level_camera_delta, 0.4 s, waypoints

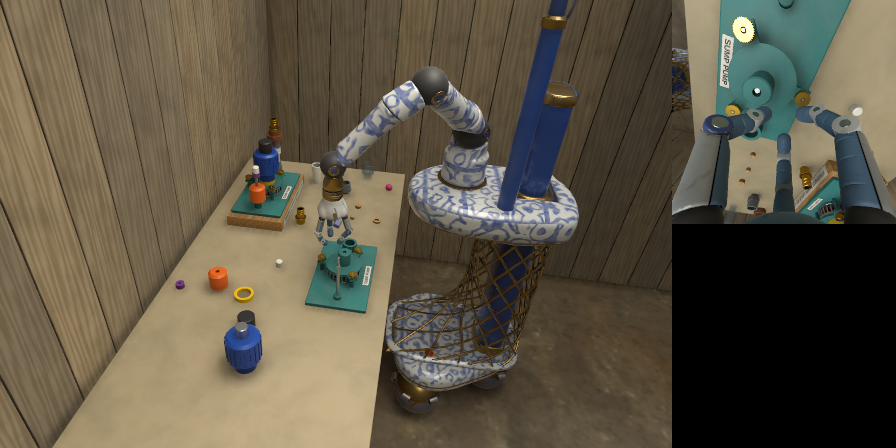R 14 911 1224, 1 100 1, -93 0 36, 33, tips 0 -25 147, 21 12 147, -21 12 147. Base. Camera 1042, 2 57 82, 100 -3 0

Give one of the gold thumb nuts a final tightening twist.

R472527490499459500501t500500500i500500500m500500500 B500500500
